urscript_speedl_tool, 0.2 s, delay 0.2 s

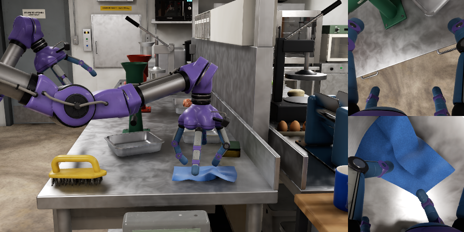R 80 390 1094, -1 100 -1, -99 -1 16, 73, tips 0 -46 179, 146 0 157, 0 47 179, -146 0 157. L -411 217 1444, 49 85 16, 39 -5 -92, 195, tips 0 110 179, 110 0 179, 0 -110 179, -110 0 179. Camera 1308, 0 22 98, 100 0 0

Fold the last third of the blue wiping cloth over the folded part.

speedl(in_tool([-0.002, 0.001, 0.022, 0.00, 0.00, 0.00]), a=5) # right
rq_move(160) # right
set_thumb([0.000, 0.000, 0.000]) # right
set_index([0.000, 0.000, 0.000]) # right
set_middle([0.000, 0.000, 0.000]) # right
set_ring([0.000, 0.000, 0.000]) # right
speedl(in_tool([0.000, 0.000, 0.000, 0.00, 0.00, 0.00]), a=5) # left
rq_move(0) # left
set_thumb([0.000, 0.000, 0.000]) # left
set_index([0.000, 0.000, 0.000]) # left
set_middle([0.000, 0.000, 0.000]) # left
set_ring([0.000, 0.000, 0.000]) # left
